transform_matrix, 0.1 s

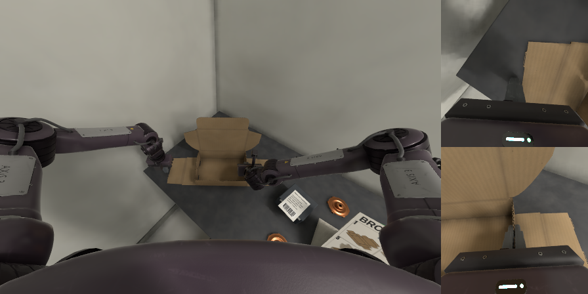R 517 -133 51, 72 0 -70, 0 -100 0, 2. L 502 290 15, 0 0 -100, -2 -100 0, 0. Base. Head 0 53. Camera 128 1 713, 60 0 -80, 0 -100 0
right matrix: 0.699 -0.001 0.716 0.517 0.000 -1.000 -0.001 -0.133 0.716 0.001 -0.699 0.051; gripper: 0.002
left matrix: 1.000 -0.016 -0.002 0.502 -0.016 -1.000 0.001 0.290 -0.002 -0.001 -1.000 0.015; gripper: 0.000
base: 0.000 0.000 0.000
head: 0.000 0.921

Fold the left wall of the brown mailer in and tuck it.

right matrix: 0.710 0.012 0.704 0.516 0.011 -1.000 0.006 -0.133 0.704 0.003 -0.711 0.042; gripper: 0.000
left matrix: 1.000 -0.016 0.001 0.502 -0.016 -1.000 0.001 0.284 0.001 -0.001 -1.000 0.008
